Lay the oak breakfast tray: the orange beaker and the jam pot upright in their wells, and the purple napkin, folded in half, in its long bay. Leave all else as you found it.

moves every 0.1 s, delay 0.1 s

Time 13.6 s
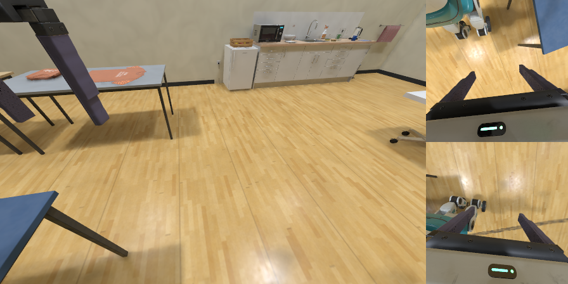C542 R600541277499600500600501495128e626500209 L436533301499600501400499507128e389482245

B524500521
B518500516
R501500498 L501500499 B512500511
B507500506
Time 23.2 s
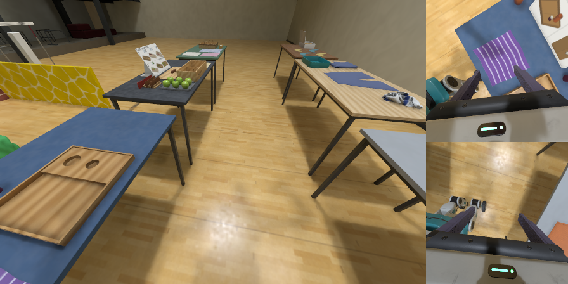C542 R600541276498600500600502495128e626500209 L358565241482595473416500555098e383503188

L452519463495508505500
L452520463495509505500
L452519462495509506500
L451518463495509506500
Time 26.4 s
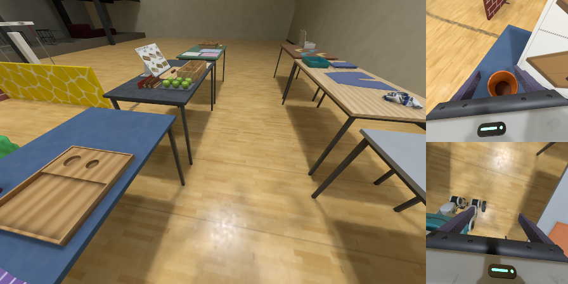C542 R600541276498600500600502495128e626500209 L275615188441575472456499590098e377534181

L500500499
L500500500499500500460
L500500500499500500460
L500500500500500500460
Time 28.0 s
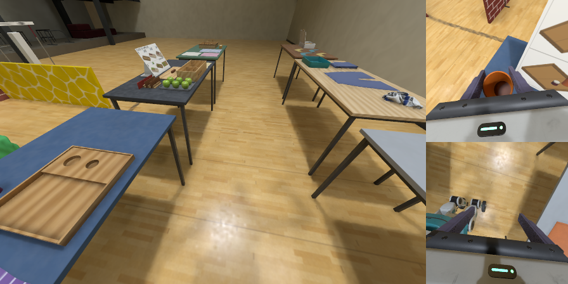C542 R600541276499600500600501495128e626500209 L275598188441575471456500590068e380526178

hold
hold
L500510500
L500522500
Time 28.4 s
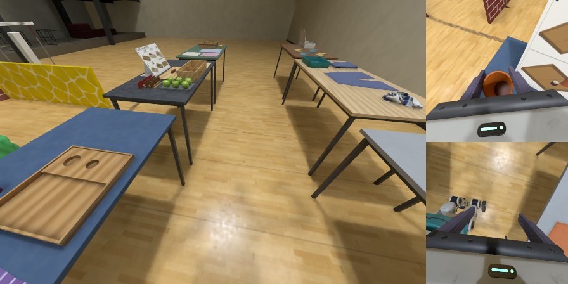C542 R600541276499600500600501495128e626500209 L275598188440575471456500590068e380525178

L500531500
L500534500
L501530501
L501521500501500500531
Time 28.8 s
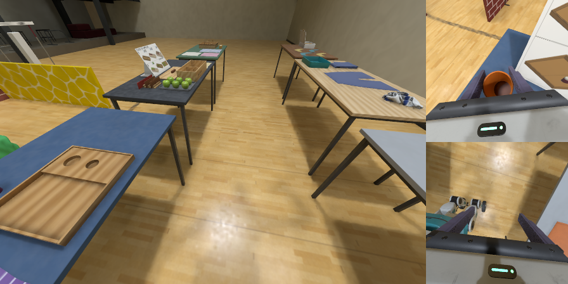C542 R601541276499600500600501495128e626500209 L275612188440575471456500590068e378531180

L501511500
L501503500500500499500
hold
hold
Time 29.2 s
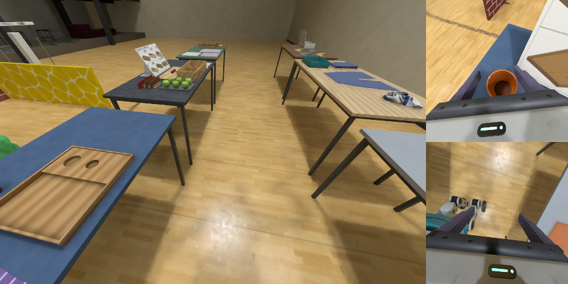C542 R601541276499600500600501495128e626500209 L276616188441575471456499590099e377533181

hold
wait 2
L505500505
L511499510
L513499511e504498495
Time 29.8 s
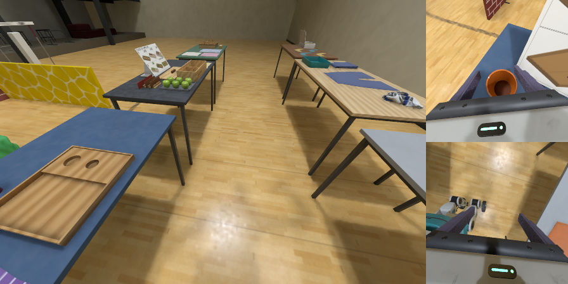C542 R600541276499600500600501495128e626500209 L277616189441575471456499590099e378532180

L511500510
L506500506
hold
hold
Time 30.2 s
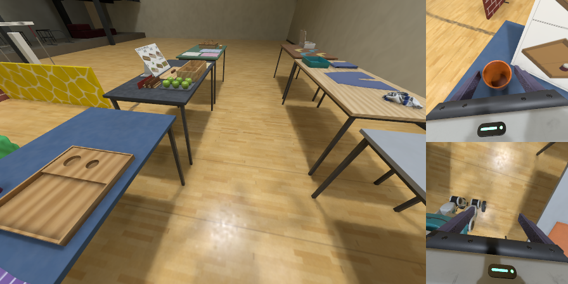C542 R601541276499600500600501495128e626500209 L281615193441575471456499590099e378532179

L500500500501500500460
L500500500501500500460
L500500500500500500460
L500501500500500500460
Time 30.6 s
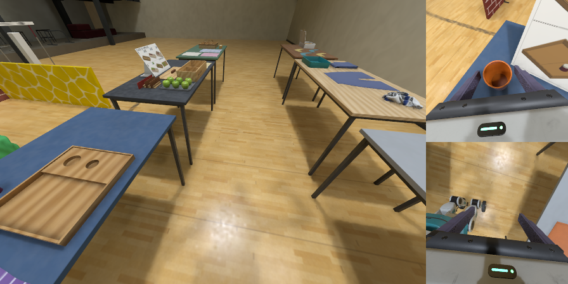C542 R600541276499600500600501495128e626500209 L281615193441575472456499590082e379532179

L500501500500500500460
L501501500500500500490
L501499500500500500490
L500492500500500500490
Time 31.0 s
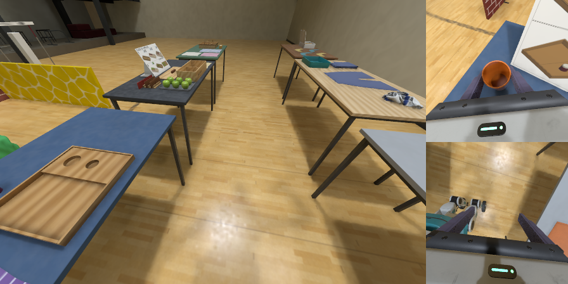C542 R600541276499600500600501495128e626500209 L281615193440575472456499590068e378532179

L500482500
L500471500
L500464500e507485495
L500468500e506487496
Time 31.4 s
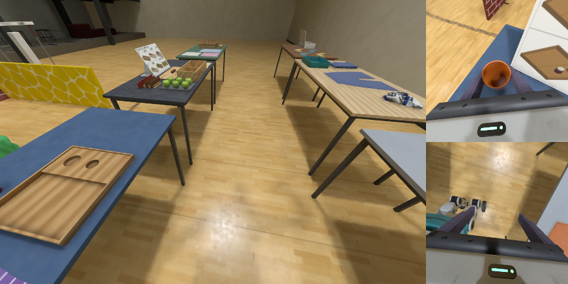C542 R600541276499600500600501495128e626500209 L281606193441575472456499590068e381526177

L500477500e504490498
L499488500e502496499
hold
L500499500
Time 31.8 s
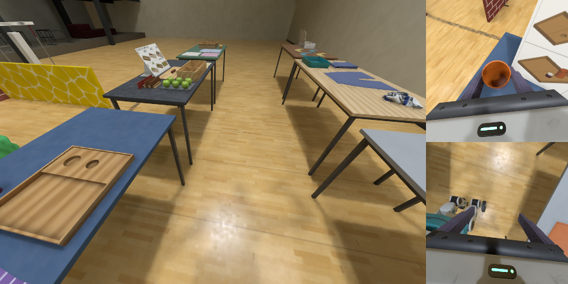C542 R600541276499600500600501495128e626500209 L281598193441575472456499590068e382524177

hold
L501499502
L503499511500503500500
L506498524500505500500
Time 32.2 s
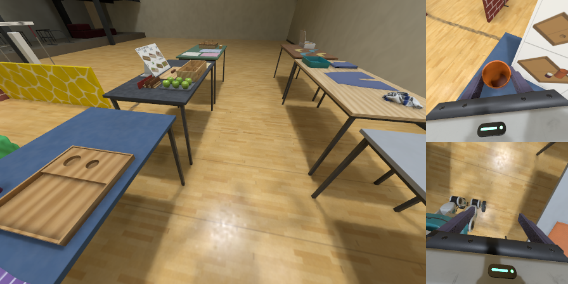C542 R601541276499600500600501495128e626500209 L281598194440575472456499590068e382524177

L511497538500508500500
L516496551500511499500e497495505
L518494559500513500500e495496507
L519493563500513500500e493498509
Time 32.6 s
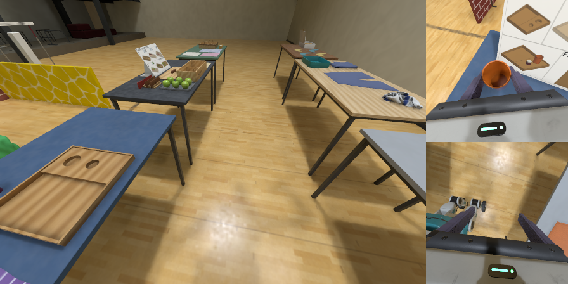C542 R600541276499600500600501495128e626500209 L287596212437575480469499595068e381522178

L520493563500513500500e491498512
L520493563500514500500e490500513
L520494562501514500500e489501515
L520495561501513500500e487504518
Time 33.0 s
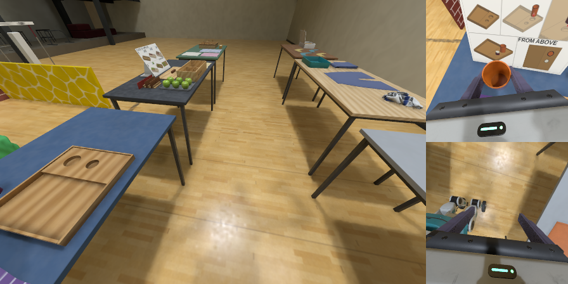C542 R600541276499600500600501495128e626500209 L295593239434575494489499599068e378521183

L519495562500513500500e486504520
L519494562500514500500e485505524
L520493563500514500500e485507526
L520492564500514500500
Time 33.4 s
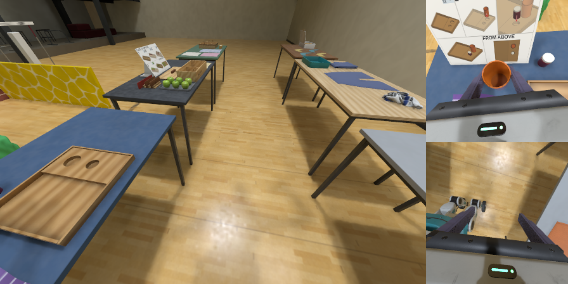C542 R601541276499600500600501495128e626500209 L305591270435575509512499599068e370524195

L520493563501514500500
L520495562501514500500
L520496562500513500500e488513533
L520497563500514500500e489518537
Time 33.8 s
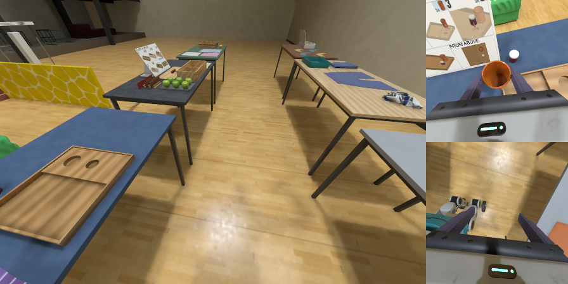C542 R600541276499600500600501495128e626500209 L313589294438575520530499595068e365526206

L520500563501514500500
L521505561501514500500
L521510560501514500500
L520514560501515501500
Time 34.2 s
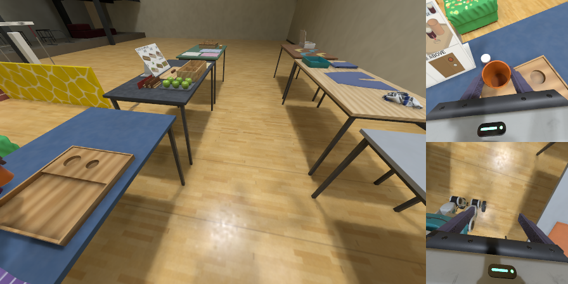C542 R601541276499600500600501495128e626500209 L322590321444576533549499587068e362533223

L520519558500515501500
L520522556500514500500
L519522552501513500500
L517522546501512500500
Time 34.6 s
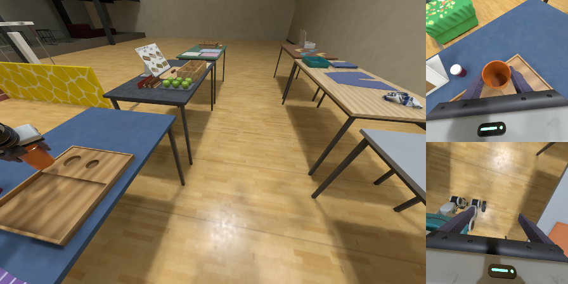C542 R601541276499600500600501495128e626500209 L331599347452576544567499575068e363541241

L513518533501509500500
L508513521501506500500
L503507510
hold
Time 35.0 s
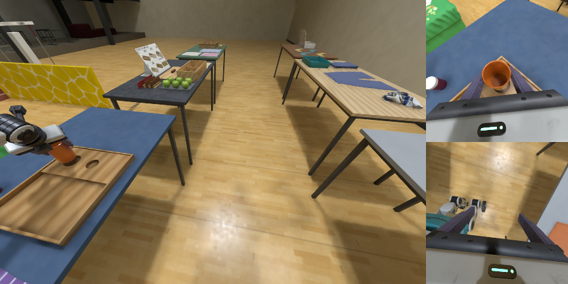C542 R600541276499600500600501495128e626500209 L336606360457575550575499566068e366547252

hold
hold
L505504501
L509508502
L507511501
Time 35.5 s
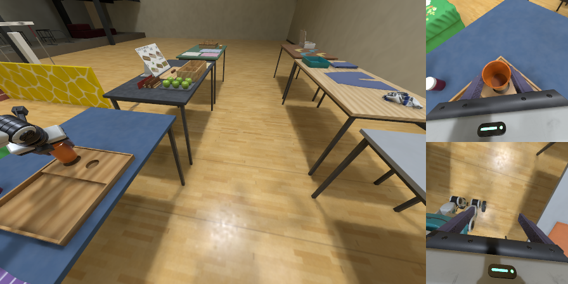C542 R600541276499600500600501495128e626500209 L337608360458575550575498566068e366547253

L502512499
L500512499
L500516499
L500517499
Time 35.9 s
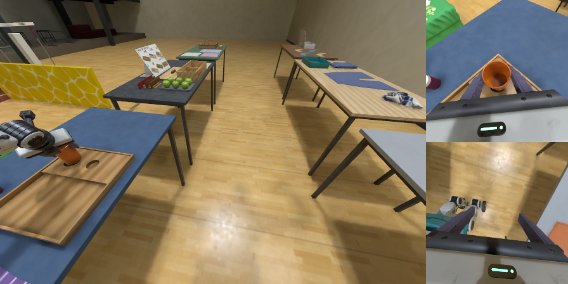C542 R600541277498600500600502495128e625500210 L338610361457574551575498566068e366548253

L500516500
hold
hold
L498508502
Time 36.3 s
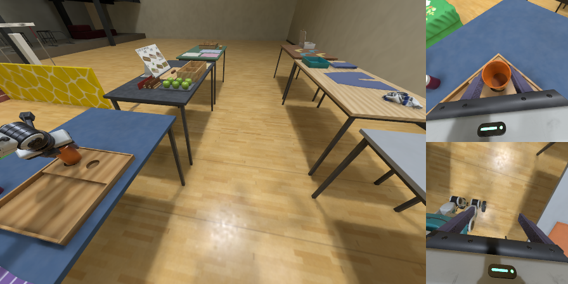C542 R600541277498600500600502495128e625500210 L338610361457574552575497566068e366548253

L497502503
L496495503
L496491503
L497490502
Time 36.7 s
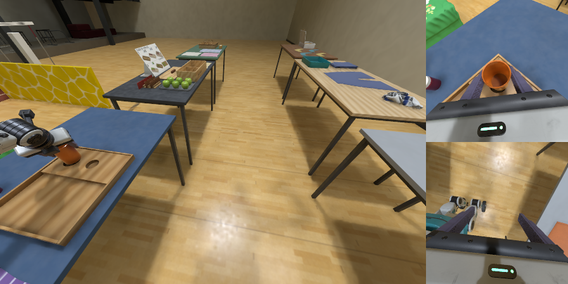C542 R601541276499600500600501495128e626500209 L337609361457576550575499566068e367548253

hold
hold
hold
L501503494
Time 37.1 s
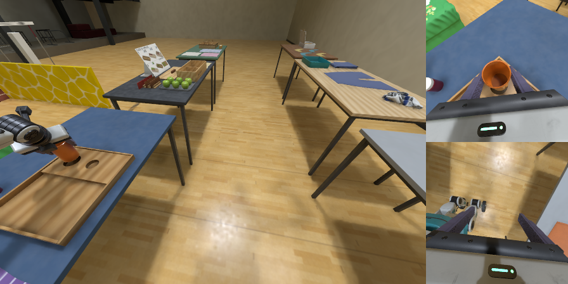C542 R601541276499600500600501495128e626500209 L337607361457575550575498566068e367547254

L501506490
L501509493
L501511498
L501512500
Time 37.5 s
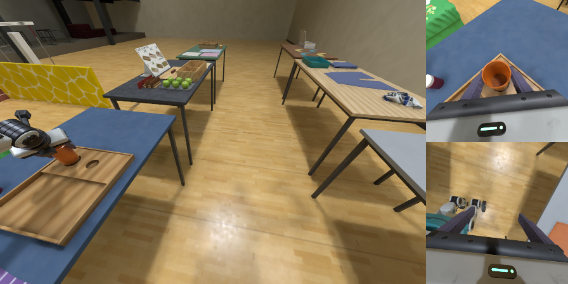C542 R601541276499600500600501495128e626500209 L337610359457575550575498566068e366547252

L501510500
L501506499
hold
hold
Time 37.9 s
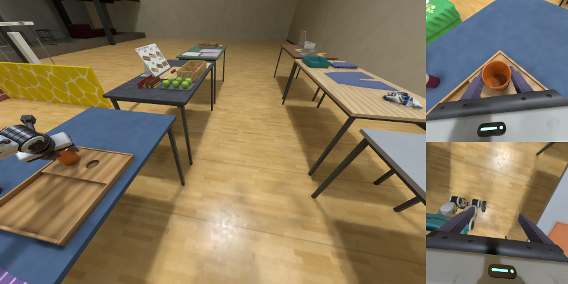C542 R600541276499600500600501495128e626500209 L337614359457575550575499566068e366548252

hold
L500502500500500500529
hold
hold
hold
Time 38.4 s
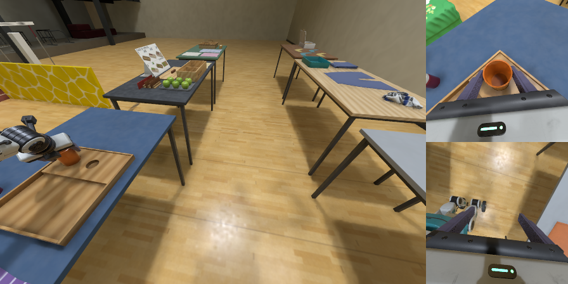C542 R600541276499600500600501495128e626500209 L337614359457575550575499566097e366548252

hold
hold
L502494498
L505484494
L509473490
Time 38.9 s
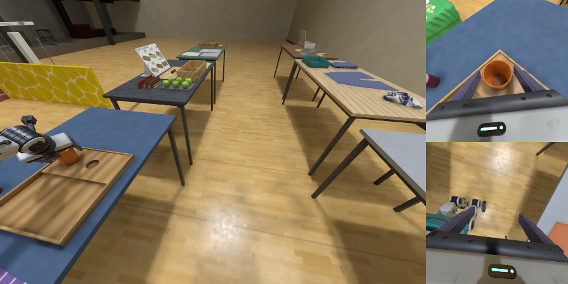C542 R601541276499600500600501495128e626500209 L338612358457575550575499566097e365547250

L511463485500499500500
L500465478499494500484
L477476469499486500500
L458489464500479500500
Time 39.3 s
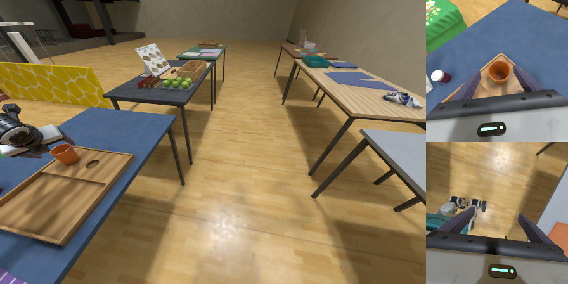C542 R600541276499600500600501495128e626500209 L339598350454575547571499571097e363542243

L448497462500476500500
L444502462500475500500
L443504463500475500500
L447507464500476500500
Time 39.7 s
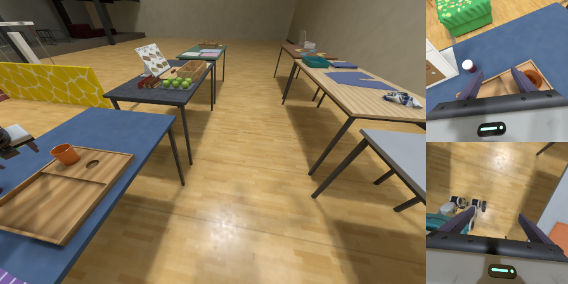C542 R600541276499600500600501495128e626500209 L319597336442575531545499589081e363541241

L453511466499477501500
L463512472499481501500
L475511481500487501500
L486507489500492501500
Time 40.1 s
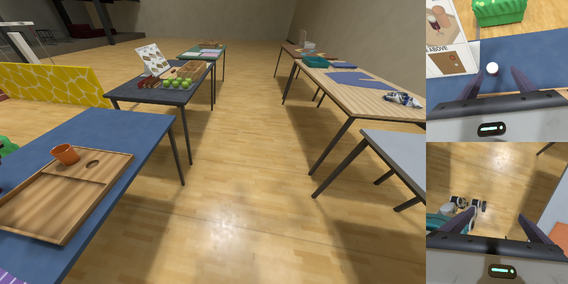C542 R601541276499600500600501495128e626500209 L297602320435575508511499599081e364543245

L494503495
hold
hold
hold
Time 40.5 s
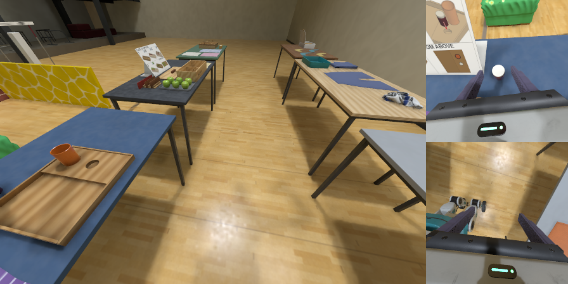C542 R600541276499600500600501495128e626500209 L295603318434575505506499600081e364544246

L494512500
L488524501
L484532501
L482534500
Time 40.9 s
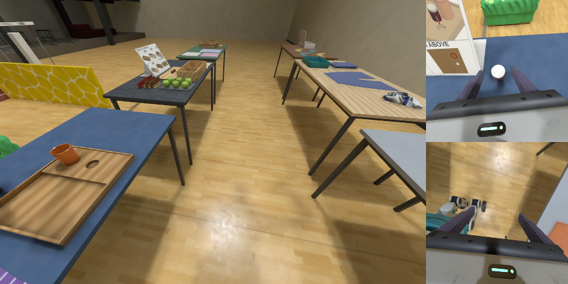C542 R601541276499600500600501495128e626500209 L291610319434575505506499600081e364546248

L485528500
L490519500
L495509500
L498503500
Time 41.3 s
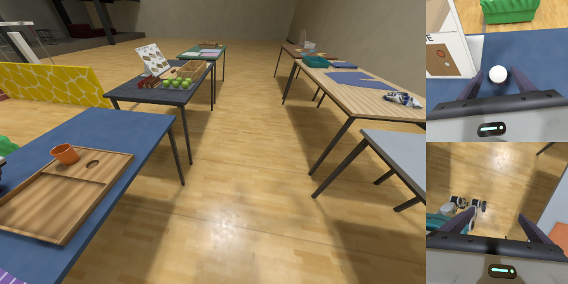C542 R600541276499600500600501495128e626500209 L286621318434575505506499600081e367551253

hold
L500500500500500499460
L500500500500500499460
L500500500500500500460
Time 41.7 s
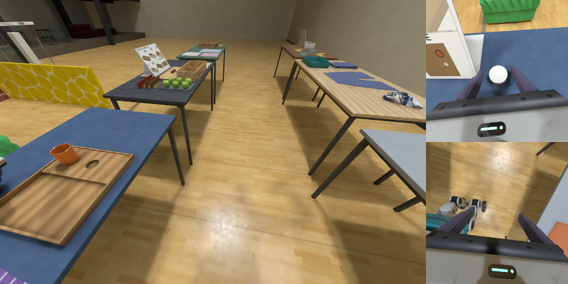C542 R600541276499600500600501495128e626500209 L285621318434575505506499600081e367552254

hold
hold
L500500500500500500460
L500500500500500500490
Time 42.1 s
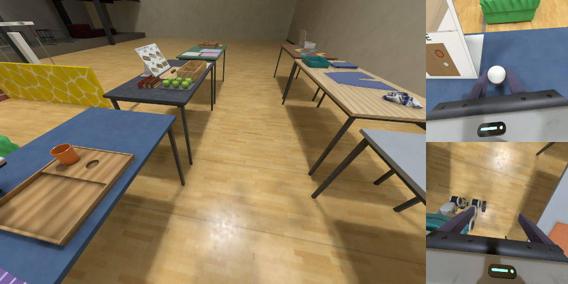C542 R600541276499600500600501495128e626500209 L286621319434575505506499600047e367552254

L500500500500500500490
L500498500500500500490
L500491500
L500481500
L499471499
L499465500
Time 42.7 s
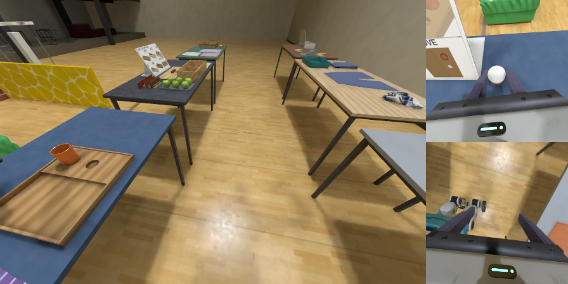C542 R600541276499600500600501495128e626500209 L286615318434575505507499600047e367550253

L499468500
L500477500
L500487500
hold
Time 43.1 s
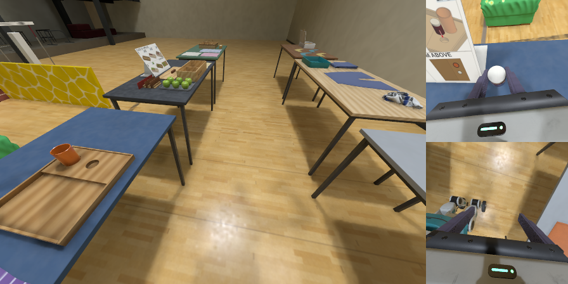C542 R600541276499600500600501495128e626500209 L285604318434575505507499600047e365546250

hold
hold
L512498502500501500500
L526496504
L541493506500502500500
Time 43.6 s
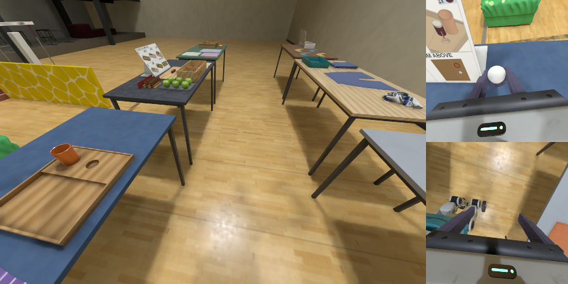C542 R601541276499600500600501495128e626500209 L287603319434575505507499600047e365546249

L552491508
L559490509499502500500
L562490510499502500500
L563490511500502499500
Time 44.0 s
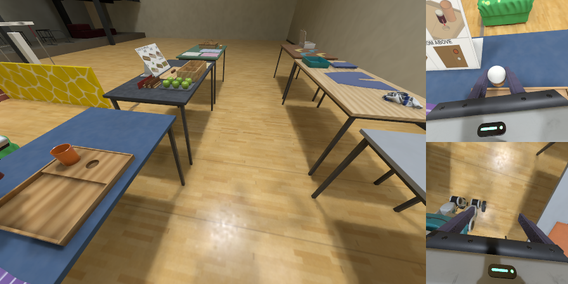C542 R600541276499600500600501495128e626500209 L308599322434575507510499599047e363543244

L563492514500502499500
L562498519500502499500
L560504525500503500500e510512530
L555513531500503500500e515515537
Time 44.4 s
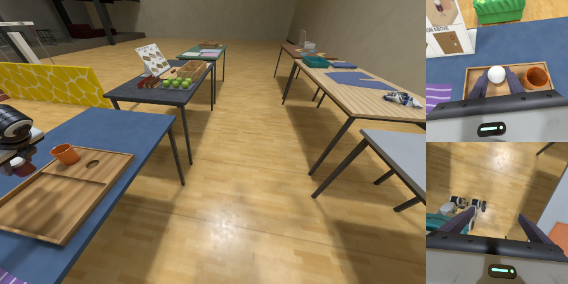C542 R600541276499600500600501495128e626500209 L339597329435575510514499599047e366547253

L548520536500503500500e520518541
L538527538
L527528536500502500500
L517524528500503500500
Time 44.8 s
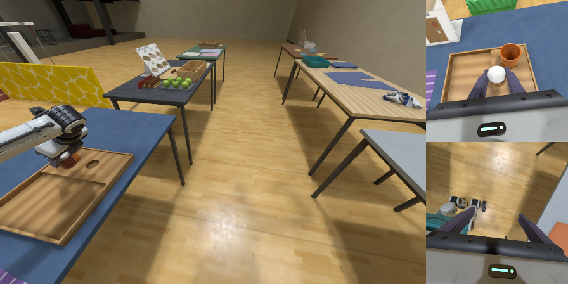C542 R600541276499600500600501495128e626500209 L356605343435575512517500599047e373553266

L510517520
L504509510
hold
hold
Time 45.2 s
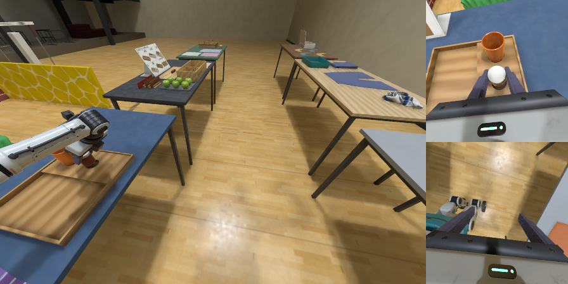C542 R600541276499600500600501495128e626500209 L362613352435575513520500598047e380557274

hold
hold
L503504499
L506508498
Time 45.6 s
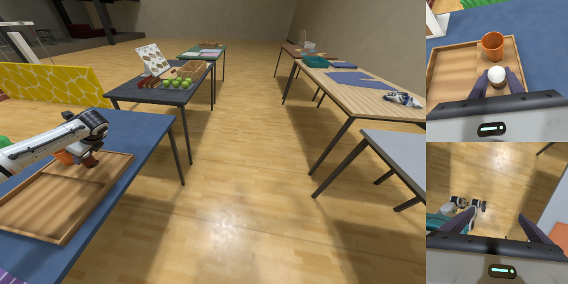C542 R600541276499600500600501495128e626500209 L361613352435575513520500598047e380558274

L504510498
L501510499
L500510500
L500509500
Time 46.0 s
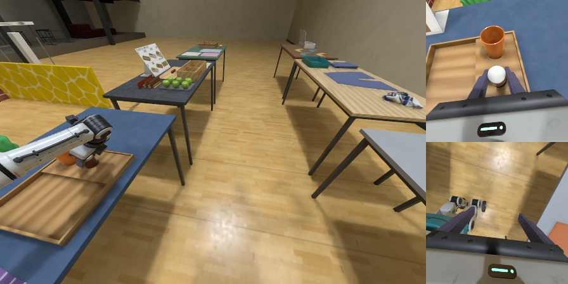C542 R600541276499600500600501495128e626500209 L363617351435575513520500598047e380559274

L500505500
hold
hold
L500502499500500499530
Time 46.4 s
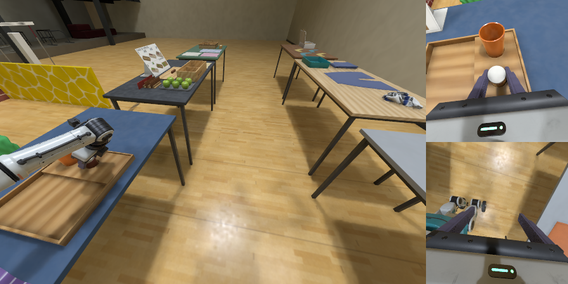C542 R600541276499600500600501495128e626500209 L363619351435575514520499598047e380560274

hold
hold
hold
hold
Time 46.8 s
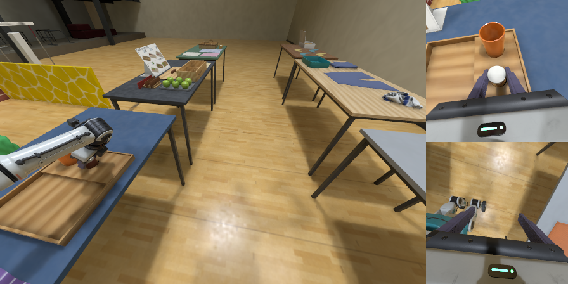C542 R600541276499600500600501495128e626500209 L363619351435575514520499598055e380560274

hold
L501498500
L505490500
L511479499
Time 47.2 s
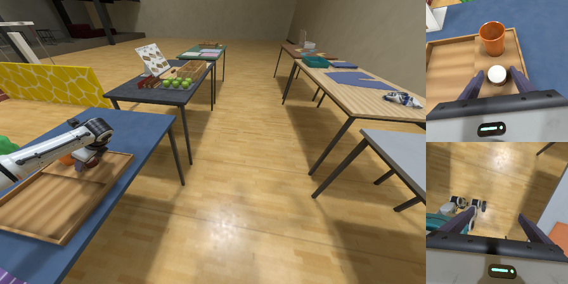C542 R600541276499600500600501495128e626500209 L363619351436575513520499598077e380560273

L519468496
L527464494499500499476
L541474490498500493500
L554489486497500487500
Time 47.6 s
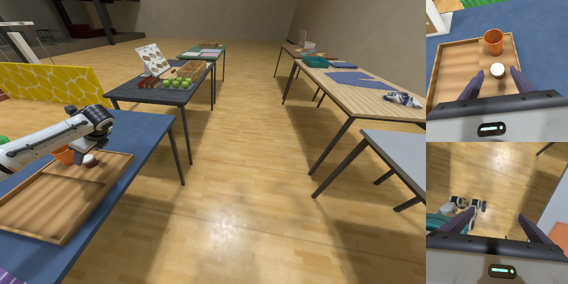C542 R600541276499600500600501495128e626500209 L373605349437577514520499598077e380557275

L561501483497500484500e505500506
L565507482496501482500e504494507
L566509481496501481500e503489507
L567509481496500480500e504488508
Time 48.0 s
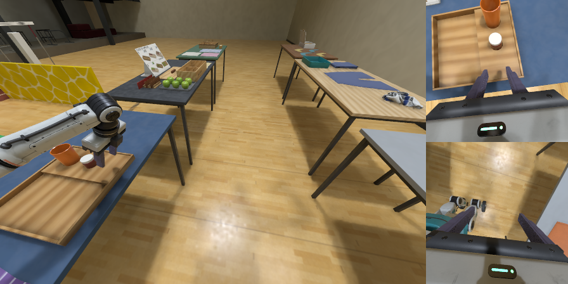C542 R600541276499600500600501495128e626500209 L399605342458590511521498598053e382555277

L567510482495500480500e507498508
L567509482495500480500e509506508
L564508483496500481500e509508507
L557506484496500483500
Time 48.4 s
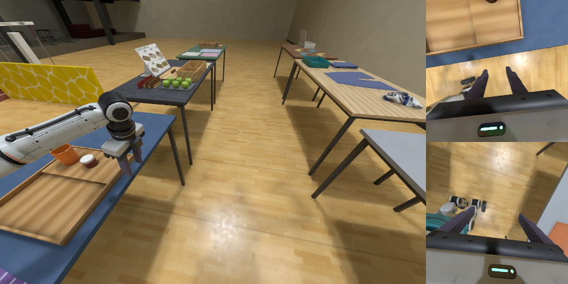C542 R600541276499600500600501495128e626500209 L428609334484599505521498598053e384554280

L544504488497500487500
L530503492498500491500
L516501495499500495500
hold
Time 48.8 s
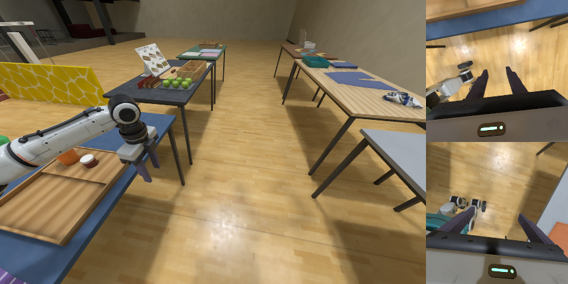C542 R600541276499600500600501495128e626500209 L444611329501600502521498598053e387557282

hold
hold
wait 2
B501500504
B503500510
